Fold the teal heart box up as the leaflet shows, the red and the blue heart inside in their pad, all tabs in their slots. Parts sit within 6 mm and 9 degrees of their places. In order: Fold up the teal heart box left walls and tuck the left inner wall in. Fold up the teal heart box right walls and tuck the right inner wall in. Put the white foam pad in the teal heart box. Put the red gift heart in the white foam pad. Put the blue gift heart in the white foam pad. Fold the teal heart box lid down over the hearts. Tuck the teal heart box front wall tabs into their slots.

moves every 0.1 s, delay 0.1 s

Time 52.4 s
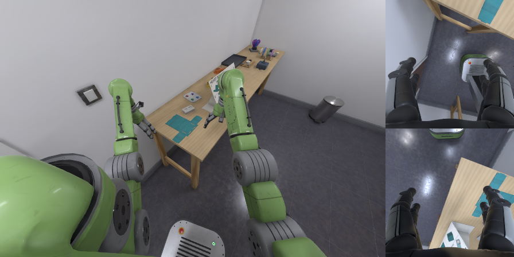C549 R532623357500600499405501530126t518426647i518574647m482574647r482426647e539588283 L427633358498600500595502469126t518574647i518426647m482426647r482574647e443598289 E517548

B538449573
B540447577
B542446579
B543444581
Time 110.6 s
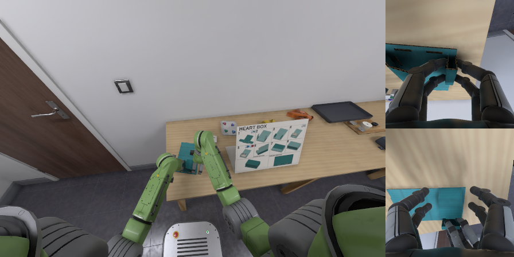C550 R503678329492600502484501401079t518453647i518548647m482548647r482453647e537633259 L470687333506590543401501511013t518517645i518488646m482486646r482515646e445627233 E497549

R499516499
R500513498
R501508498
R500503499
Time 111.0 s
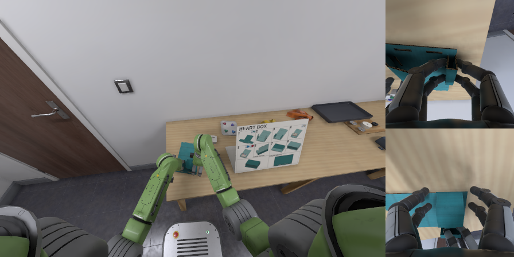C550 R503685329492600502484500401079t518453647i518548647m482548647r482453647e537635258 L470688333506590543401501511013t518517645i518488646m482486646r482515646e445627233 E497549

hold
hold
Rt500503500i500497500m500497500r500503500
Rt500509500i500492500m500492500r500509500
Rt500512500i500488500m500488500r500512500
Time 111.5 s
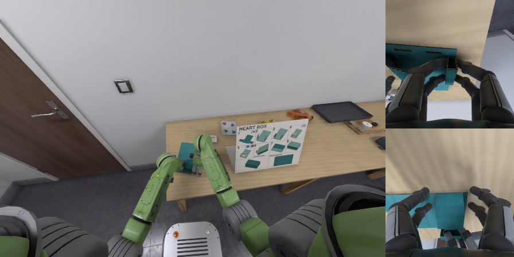C550 R503685329492600502484501401076t518454647i518546647m482546647r482454647e537635258 L470687333506590543401501511013t518517645i518488646m482486646r482515646e445627233 E497549

Rt500511500i500488500m500488500r500512500
Rt500503500i500495500m500495500r500505500
Rt500505499i500491499m500490499r500510499
Rt500507498i500488497m500486497r500514497 Lr500479491
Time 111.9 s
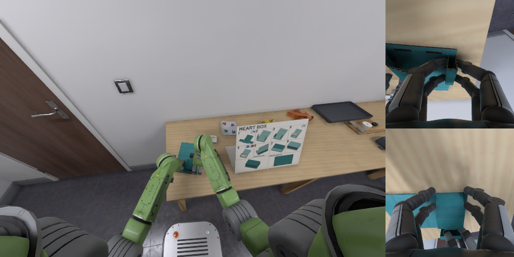C550 R503685329492600502484501401054t518465647i518535647m482537647r482463647e537635258 L470687333506590543401501511013t518517645i518488646m482486646r482515646e445627233 E497549

Ri500489498
hold
Rt500496501i500507502m500496500r500503500
Rt500495502i500509502r500504500
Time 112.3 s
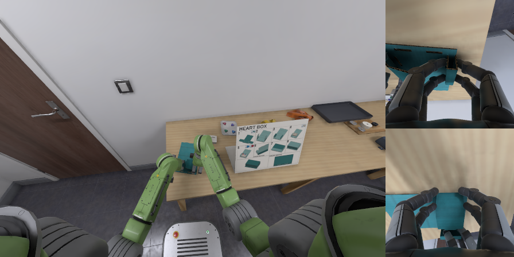C550 R503685329492600502484501401036t518472645i518524644m482536646r482464646e537635258 L470687333506590543401501511013t518517645i518488646m482486646r482515646e445627233 E497549

R502499499m500495500
R504497499m500494500r500506500
R506496498m500493500r500507500
R507497498r500508500
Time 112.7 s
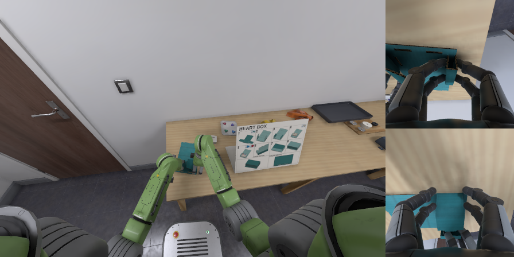C550 R504684329492600502484501401050t518467647i518533646m482537647r482463647e538635257 L470687333506590543401501511013t518517645i518488646m482486646r482515646e445627233 E497549

R508497498m500492499
R509498498r500509499
R508499498m500491499r500510499
R507500498m500490499
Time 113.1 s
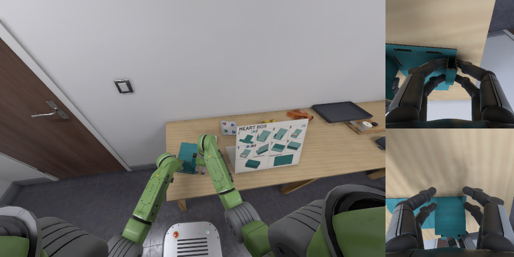C550 R508684328492600502484501401050t518467647i518533646m482536647r482464647e539635256 L470687333506590542401501511013t518517645i518488646m482486646r482515646e445627234 E497549

R505500499m500490498r500511498
R502500499m500489498
Rr500512498
Rm500488498
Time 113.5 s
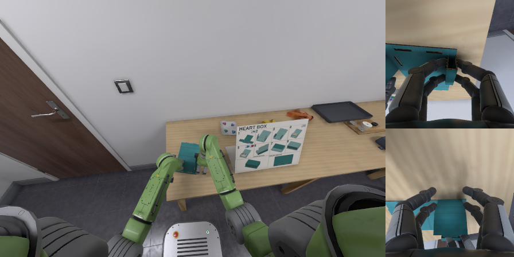C550 R509684328492600502484501401050t518467647i518533646m482536647r482464647e539635255 L470687333506590542401501511013t518517645i518488646m482486646r482515646e445627234 E497549

Rt500497500i500504500m500491498r500509498
Rt500491500i500510500m500497499r500502499
Rt500488500i500513500m500503499r500497499
Rm500504499r500496499
Ri500505500m500505500r500495500
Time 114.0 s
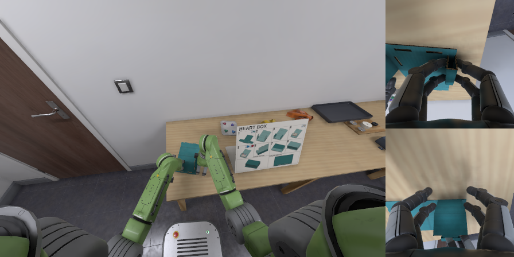C550 R509684328492600502484501401070t518457647i518543647m482538646r482462646e539635255 L470687333506590542401501511013t518517645i518488646m482486646r482515646e445627233 E497549

Rm500506500r500494500
Rm500506500r500494500
Rm500504500r500496500
R502499499
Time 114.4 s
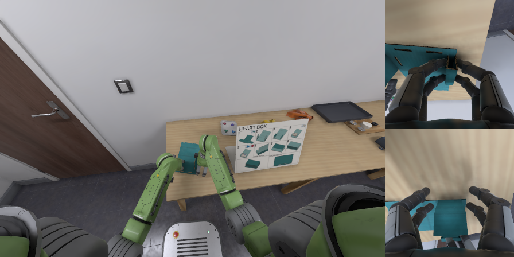C550 R509684328492600502484501401075t518454647i518546646m482544646r482456646e539635255 L470687333506590543401501511013t518517645i518488646m482486646r482515646e445627233 E497549

R511495497
R520492496499502501500t500503500i500497500m500497500r500503500
R520491496497512503500t500508500i500491500m500491500r500509500
R514492497494523505500t500512500i500488500m500488500r500512500
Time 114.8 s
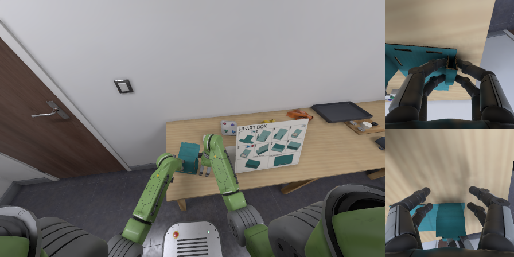C550 R515682327491600501481499402072t518456647i518544647m482544646r482456646e540635254 L470687333506590543401501511013t518517645i518488646m482486646r482515646e445627233 E497549

R508494499492530507500t500512500i500488500m500488500r500512500
R504495500491534508500t500512500i500488500m500488500r500512500
R502495499491535508500t500512500i500488500m500488500r500512500
R501495498491534508500t500505499i500493499m500494499r500507499e504501498
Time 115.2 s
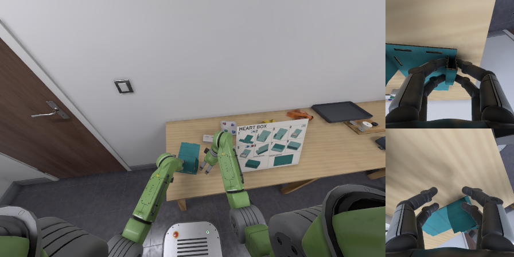C550 R518679327479598496439484422043t518471647i518530647m482530646r482470647e542635255 L470688333506590542401501511013t518517645i518488646m482486646r482515646e445627233 E497549

R501495498491534508500t500515495i500479493m500479493r500521493
R501495498491535509500t500502500i500497500m500497500r500503500
R501495498491535509500t500508498i500489497m500489497r500511497
R501496498491534508500t500495502i500507503m500507503r500493503
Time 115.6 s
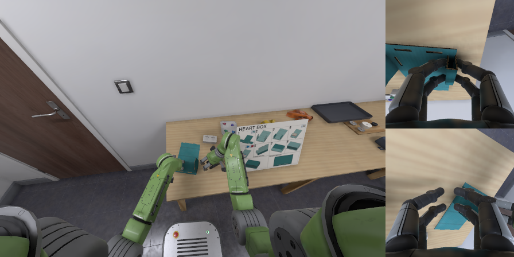C550 R518677326465594498412466466020t518481645i518517644m482517644r482483644e543637253 L470688333506590543401501511013t518517645i518488646m482486645r482515646e445628233 E497549

R501496498492533508500r500494502
R501496498492529507500t500495502m500507503
R500497499495518504500i500503501
hold
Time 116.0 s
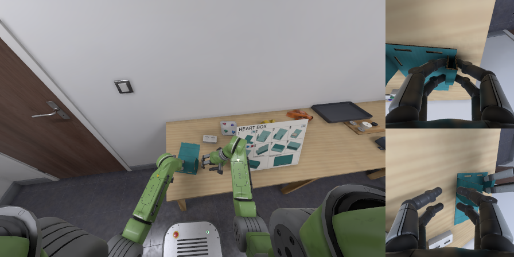C550 R518676326456589506411455512028t518478646i518522646m482522646r482478646e544640248 L470688333506590543401501511013t518517645i518488646m482486646r482515646e445627234 E497549

R500500499
hold
R499499499
R494498499
R489497500
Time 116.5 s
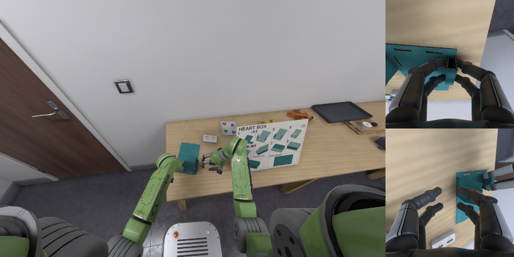C550 R518675326455589506412455514029t518477647i518522646m482522647r482478646e544641248 L470688333506590542401501511013t518517645i518488646m482486646r482515646e445628234 E497549

R486497501
R484497502
R484498501
R485500501
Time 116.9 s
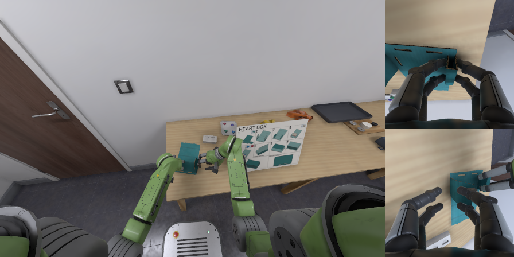C550 R512675327456589506412455514029t518477647i518522646m482522647r482478646e544641249 L470688333506590543401501511013t518517645i518488646m482486646r482515646e445628234 E497549

R486502501
R487505501
R489507501
R490507501500500499500
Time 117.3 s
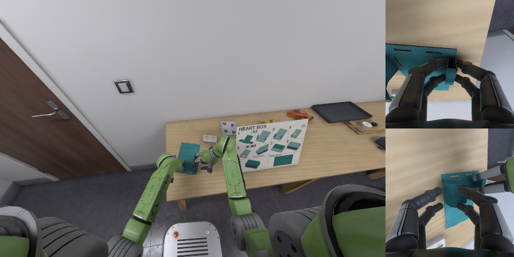C550 R506676328456589506412455514029t518477647i518522646m482522647r482478646e543641250 L470688333506590543401501511013t518517645i518488646m482486645r482515646e445627234 E497549

R491507500500500497500
R493508500500500495500m500501500
R494508500499500494500
R495508500499500492500
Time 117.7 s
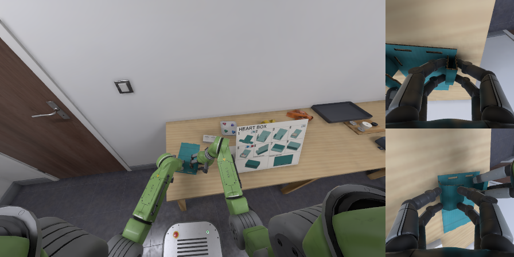C550 R502679329460591506410459514029t518477647i518522646m482522647r482478646e542641251 L470688333506590542401501511013t518517645i518488646m482486646r482515646e445627234 E497549

R496507500499500490500
R497506500499500489500
R498504499499500489500
R498504499498500489500m500499500
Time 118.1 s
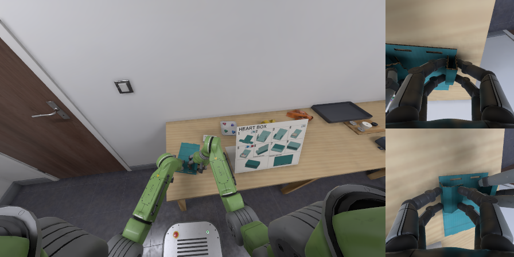C550 R500683329473596504405473515030t518477647i518523646m482523647r482477646e540641255 L470688333506590542401501511013t518517645i518488646m482486646r482515646e445628234 E497549

R499502499499500493500
hold
hold
R499501500499500495500
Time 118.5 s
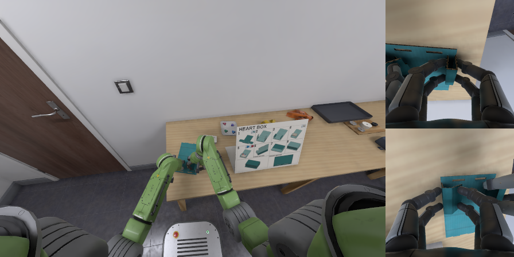C550 R500684329483599502403483515030t518477647i518523646m482523647r482477646e538640257 L470688333506590542401501511013t518517645i518488646m482486646r482515646e445627233 E497549

R498503500499499491500
R498503500499499491500
R499503500499501492500
R500503499498505491500
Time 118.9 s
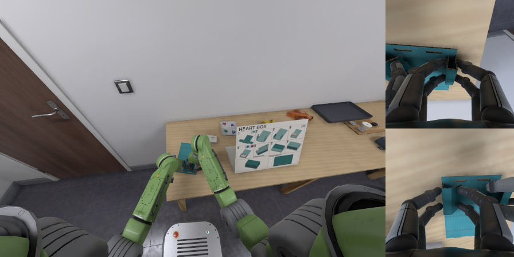C550 R500685329493600501401493515030t518477647i518523646m482523647r482477646e536638259 L470688333506590542401501511013t518517645i518488646m482486646r482515646e445627234 E497549

R500503499498509490500m500499500
R501502500499513493500 Li500514494m500520490
R503502499499516496500
R503502499499515498500
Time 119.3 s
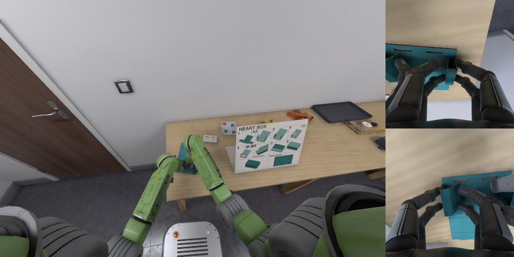C550 R500686329505600498404505527030t518477647i518523646m482524647r482477646e533637263 L470688333506590542401501511013t518517645i518488646m482486646r482515646e445627233 E497549

R504503499500513500500m500495499
R504503499500511500500t500502499m500493498
R504504498499510499500t500503499i500499500m500494499r500501500
R504505499499509499500t500508498i500492498m500489497r500507498
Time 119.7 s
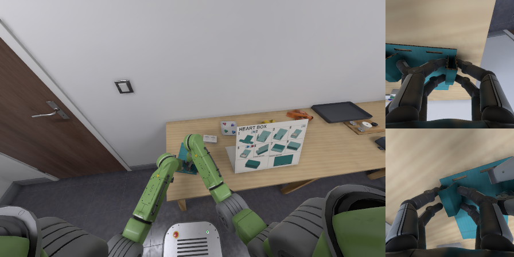C550 R501686329506600497411506545032t518475647i518522646m482529647r482477646e533637263 L470688334506590543401501511013t518517645i518488646m482486645r482515646e445628234 E497549

R503505499499509500500t500514496i500485495m500480495r500515495
R503505499500509500500t500520493i500477491m500470490r500523491
R503505499500509500500t501521492i500481492m500470490r500519492
Rt501515495i500494498m500483495r500506498
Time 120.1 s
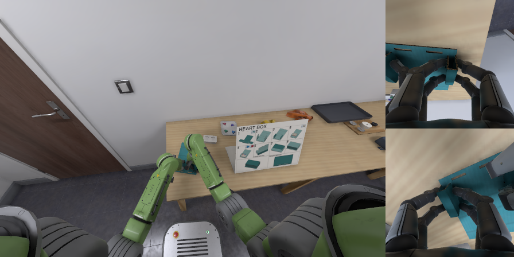C550 R501688329505600496417507555016t518477646i518509642m482523645r482490642e533638263 L470688334506590543401501511013t518517645i518488646m482486645r482515646e445628234 E497549

Rt501511497i500502501m500488497r500499501
Rt501509498i500505502m500492499r500495502
Rt501507498i500507502m500494499r500493502
Rt501505499i500507503m500497500r500492503
